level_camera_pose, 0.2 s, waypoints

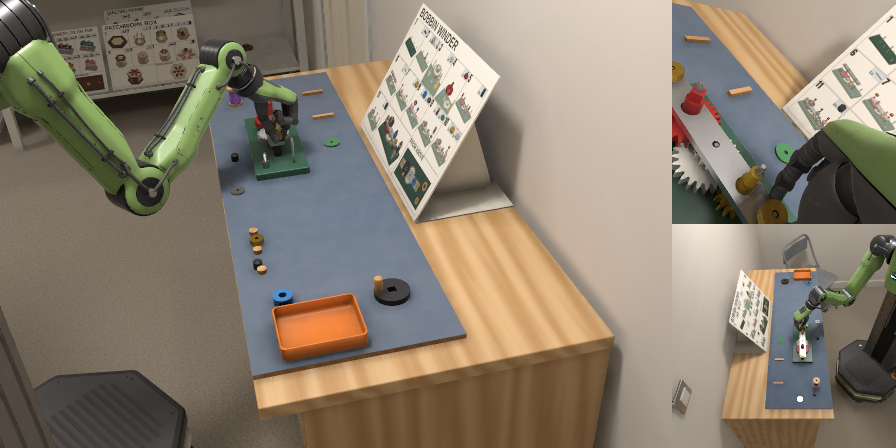R -164 705 1409, 0 100 -2, 82 1 57, 4, tips 5 36 123, 23 63 126, 7 45 69, -10 41 63. Base. Camera 780, -4 55 83, 100 6 0
R459676602500600498582501557004t500500500i500500500m500500500r500500500 B500500500

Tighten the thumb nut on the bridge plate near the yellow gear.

R458676603500600499583501556000t514504498i495489496m500500499
